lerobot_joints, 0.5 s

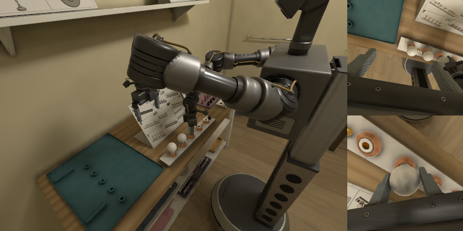R joints 89 -21 -108 73 -73 4 143, 434 130 80, 0 0 -100, -67 74 0, 54. L joints 126 42 -119 99 -83 25 141, 521 360 323, 0 0 -100, 0 -100 0, 110. Torso joints 764. Base. Camera 65 755 722, 50 -63 -59, -81 -58 -7
{"right_j1.pos": 88.9, "right_j2.pos": -21.4, "right_j3.pos": -108.2, "right_j4.pos": 73.0, "right_j5.pos": -72.7, "right_j6.pos": 3.8, "right_j7.pos": 143.3, "right_grip.pos": 49, "left_j1.pos": 126.5, "left_j2.pos": 42.1, "left_j3.pos": -119.4, "left_j4.pos": 98.8, "left_j5.pos": -82.7, "left_j6.pos": 25.4, "left_j7.pos": 141.4, "left_grip.pos": 100, "t1.pos": 763.9, "forward.pos": 0.0, "left.pos": 0.0, "turn_left.pos": 0.0}

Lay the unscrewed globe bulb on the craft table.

{"right_j1.pos": 91.4, "right_j2.pos": -21.9, "right_j3.pos": -110.8, "right_j4.pos": 74.3, "right_j5.pos": -69.8, "right_j6.pos": 6.7, "right_j7.pos": 135.8, "right_grip.pos": 43, "left_j1.pos": 127.1, "left_j2.pos": 41.8, "left_j3.pos": -119.6, "left_j4.pos": 98.4, "left_j5.pos": -83.0, "left_j6.pos": 26.0, "left_j7.pos": 141.0, "left_grip.pos": 100, "t1.pos": 758.6, "forward.pos": 0.0, "left.pos": 0.0, "turn_left.pos": 0.0}
